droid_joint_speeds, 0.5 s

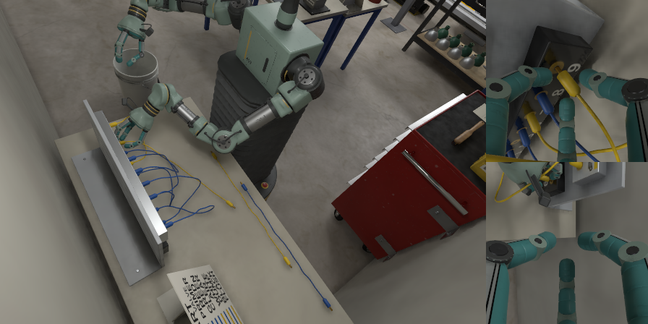R joints 63 56 -40 120 101 -88 101, 545 -216 293, 59 47 -65, 80 -45 40, 26, tips 0 -21 147, 18 11 146, -18 11 146. L joints 50 -3 -60 82 29 -108 152, 647 -44 83, 78 10 -62, -27 -84 -47, 32, tips 0 23 147, 22 -13 147, -20 -12 147. Torso joints 361. Base. Camera 787 646 1018, -44 -35 -83, -81 55 20

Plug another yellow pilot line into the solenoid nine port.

[-0.01, 0.00, 0.00, 0.00, 0.00, 0.00, -0.01, 0.81, 0.000, 0.000, 0.000, 0.000, 0.000, 0.000, 0.000, 0.000, 0.000, -0.20, 0.12, -0.11, 0.13, -0.63, 0.39, 0.03, 0.79, 0.000, 0.000, 0.000, -0.002, 0.001, -0.001, 0.000, 0.000, 0.000, 0.001, 0.000, 0.000, 0.000]
